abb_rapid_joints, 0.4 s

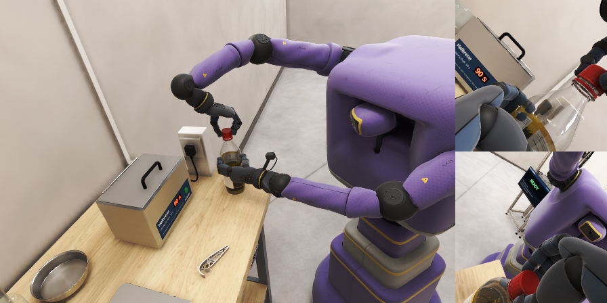R joints 118 21 -131 50 -33 114 34, 515 -274 244, 0 -1 -100, -97 23 0, 27, tips 16 18 106, 26 61 107, 7 61 107. L joints 59 -12 -79 53 63 7 78, 516 -272 135, -16 -99 0, -99 16 0, 63, tips 17 -2 106, 26 -81 107, 7 -81 107. Torso joints 388. Camera 790 443 676, -29 -78 -55, -89 43 -15
T_ROB_R: MoveAbsJ [118.2,21.0,-131.2,50.2,-32.6,113.5,34.4], vmax, fine, tool0;
T_ROB_R: g_MoveTo 27.2;
T_ROB_R: Set_thumb [16.4,17.8,105.7];
T_ROB_R: Set_index [26.3,60.5,106.6];
T_ROB_R: Set_middle [7.2,60.5,106.6];
T_ROB_L: MoveAbsJ [59.1,-12.1,-78.6,52.6,63.4,7.2,78.0], vmax, fine, tool0;
T_ROB_L: g_MoveTo 63.0;
T_ROB_L: Set_thumb [16.8,-2.3,106.3];
T_ROB_L: Set_index [26.3,-80.9,106.6];
T_ROB_L: Set_middle [7.2,-80.9,106.6];
Set_torso [387.9];

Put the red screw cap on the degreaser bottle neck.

T_ROB_R: MoveAbsJ [118.2,21.0,-131.2,50.2,-32.6,113.4,34.4], vmax, fine, tool0;
T_ROB_R: g_MoveTo 38.6;
T_ROB_R: Set_thumb [16.4,12.2,105.8];
T_ROB_R: Set_index [26.3,66.4,106.5];
T_ROB_R: Set_middle [7.2,66.4,106.5];
T_ROB_L: MoveAbsJ [58.9,-12.1,-78.3,52.7,63.4,7.1,77.7], vmax, fine, tool0;
T_ROB_L: g_MoveTo 48.1;
T_ROB_L: Set_thumb [18.9,-35.2,102.1];
T_ROB_L: Set_index [26.3,-56.1,102.8];
T_ROB_L: Set_middle [7.2,-67.1,105.8];
